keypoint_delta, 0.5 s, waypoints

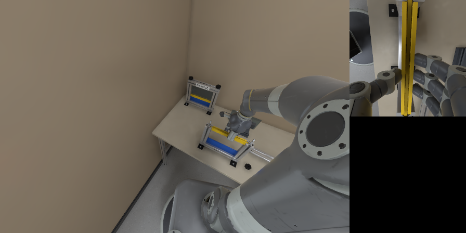R 329 584 368, 4 100 6, 53 -7 84, 14, tips 0 -21 175, 30 17 178, 0 17 178, -30 18 178. Base. Camera 821, 0 76 65, 100 0 0

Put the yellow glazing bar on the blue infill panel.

R500584501507500511492502487t500516493i500491496m500490496r500491497 B500500500
